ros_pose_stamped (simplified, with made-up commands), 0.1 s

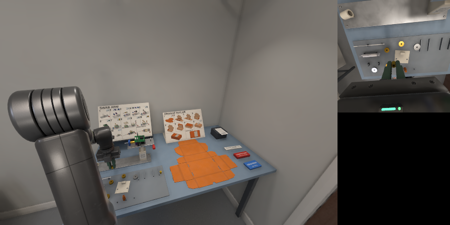R 487 -103 152, 0 0 -100, -41 -91 0, 11. Camera -97 -58 707, 71 -58 -40, -63 -78 0
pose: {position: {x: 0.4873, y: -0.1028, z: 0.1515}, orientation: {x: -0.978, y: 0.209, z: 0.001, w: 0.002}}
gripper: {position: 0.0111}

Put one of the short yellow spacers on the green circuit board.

pose: {position: {x: 0.5098, y: -0.1456, z: 0.1798}, orientation: {x: -0.978, y: 0.210, z: 0.001, w: 0.000}}
gripper: {position: 0.0000}
